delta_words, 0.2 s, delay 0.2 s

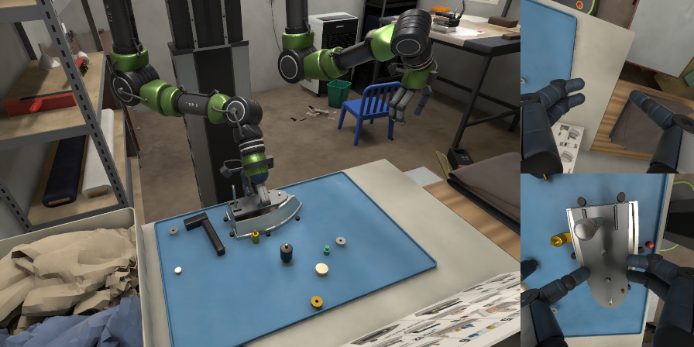R -32 552 627, -1 100 0, -35 0 94, 45, tips 0 -30 129, 12 32 131, -12 32 131. L 387 401 784, 0 100 0, 84 0 54, 60, tips 0 39 137, 12 -38 138, -12 -38 138. Base. Camera 1419, -2 59 81, 100 4 0

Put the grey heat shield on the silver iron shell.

R down 8 close 15t500516493i500485494m500487496 L right 0 close 1t500500500i500501500m500501500 B500500500
